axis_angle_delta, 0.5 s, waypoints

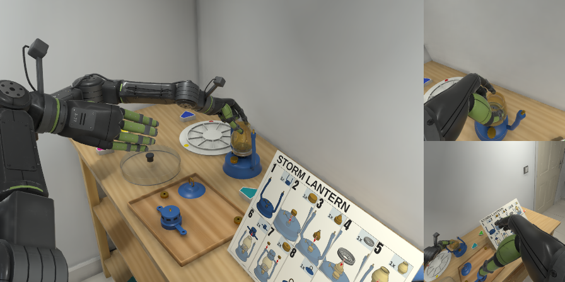R 378 -7 452, 34 73 -60, 91 -41 2, 96, tips 15 -12 123, 21 106 124, 4 106 125, -13 107 122, -28 104 102. L 684 451 161, 60 -27 -75, -42 -91 0, 26, tips 14 -20 124, 15 -76 125, 6 -45 63, -10 -43 56, -22 -42 51. Base. Camera 476 -766 870, 8 85 -53, 99 -10 -2

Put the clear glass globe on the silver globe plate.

right position: 0.0 0.0 0.0; rotation: -0.15 0.99 0.06 0.1; thumb: 0.0 0.0 0.0
left position: -0.2 0.1 -0.2; rotation: 0.13 0.98 0.13 0.1; gripper: 2.7; thumb: 0.0 0.2 0.0; index: 0.0 -0.2 0.0; middle: 0.0 0.1 0.0; ring: 0.0 0.1 0.0; little: 0.0 0.0 0.0
base: 0.0 0.0 0.0
